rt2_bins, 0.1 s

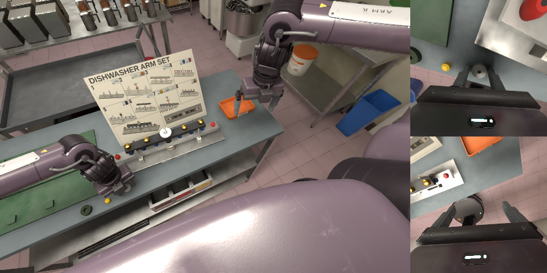R 419 -332 1023, -1 0 -100, -26 -97 0, 110. L 409 175 807, 0 0 -100, 30 -96 0, 46. Base. Camera 120 -28 1477, 49 -21 -85, -39 -92 0

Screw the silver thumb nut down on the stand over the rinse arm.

0 128 128 128 128 128 128 0 128 128 128 128 128 128 148 128 128 128
